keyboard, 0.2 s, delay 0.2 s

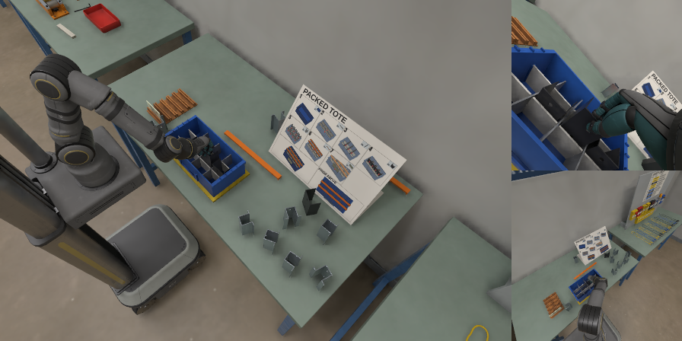R -174 911 634, 8 99 11, 67 -13 73, 0, tips 12 34 105, 17 45 105, 3 44 106. Base. Camera 1031, 0 85 52, 100 0 0

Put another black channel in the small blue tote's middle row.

> f5
